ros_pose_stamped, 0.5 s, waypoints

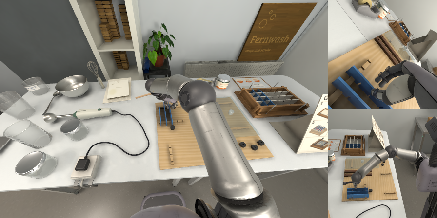R 577 -92 65, -1 0 -100, 0 -100 0, 12, tips 13 27 104, 20 52 105, 5 52 105, -8 34 56. Base. Head -6 49. Camera 129 -8 564, 66 -6 -75, -10 -100 0
pose: {position: {x: 0.5772, y: -0.0925, z: 0.0651}, orientation: {x: -1.000, y: -0.002, z: 0.003, w: 0.000}}
gripper: {position: 0.0120}
thumb: {thumb_x: 0.0126, thumb_y: 0.0271, thumb_z: 0.1043}
index: {index_x: 0.0196, index_y: 0.0518, index_z: 0.1052}
middle: {middle_x: 0.0053, middle_y: 0.0516, middle_z: 0.1049}
ring: {ring_x: -0.0082, ring_y: 0.0339, ring_z: 0.0555}
base: {forward: 0.0000, left: 0.0000, turn_left: 0.000}
head: {pan: -0.098, tilt: 0.850}

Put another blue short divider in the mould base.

pose: {position: {x: 0.5771, y: -0.0923, z: 0.0422}, orientation: {x: -1.000, y: -0.002, z: 0.003, w: 0.000}}
gripper: {position: 0.0129}
thumb: {thumb_x: 0.0127, thumb_y: 0.0260, thumb_z: 0.1044}
index: {index_x: 0.0199, index_y: 0.0524, index_z: 0.1053}
middle: {middle_x: 0.0053, middle_y: 0.0518, middle_z: 0.1050}
ring: {ring_x: -0.0082, ring_y: 0.0339, ring_z: 0.0557}
base: {forward: 0.0000, left: 0.0001, turn_left: 0.000}
